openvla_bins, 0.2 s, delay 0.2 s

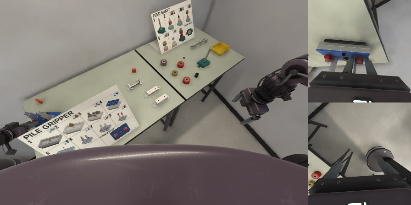R 418 42 583, 0 48 87, 1 87 -48, 110. L -710 121 696, -2 -28 96, -100 3 -1, 33. Base. Camera 724, 0 -48 -88

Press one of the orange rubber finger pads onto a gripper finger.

128 128 128 128 128 128 255 127 130 120 118 128 125 85 128 128 128
